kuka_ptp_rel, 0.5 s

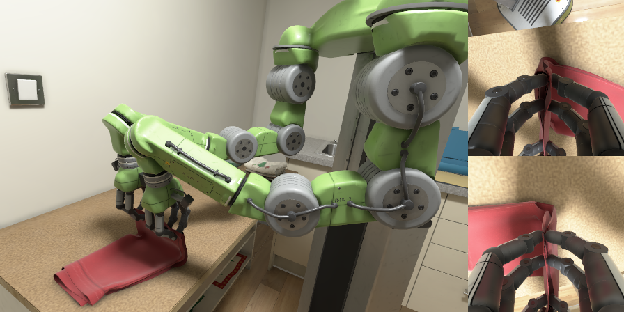R joints -14 -3 74 36 110 154 -96, 503 -111 103, -12 -11 -99, -72 -67 16, 0, tips 18 -9 145, 18 7 143, -18 8 144, -18 -7 143. L joints -25 -11 69 55 121 164 0, 419 -23 102, -20 -17 -97, 71 66 -26, 0, tips 19 9 145, 18 -6 143, -18 -7 144, -18 5 144. Torso joints 699. Base. Camera 417 529 466, -23 -93 -28, -97 21 10

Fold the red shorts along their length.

R: PTP_REL {A1 -3.27, A2 18.26, A3 -14.97, A4 -9.01, A5 1.03, A6 -2.95, A7 6.94}
L: PTP_REL {A1 7.28, A2 7.33, A3 -3.77, A4 -7.93, A5 3.71, A6 -1.01, A7 -6.87}
L: SET_index({index_x 0.0, index_y 1.3, index_z -0.6})
SET_torso({t1 2.3})
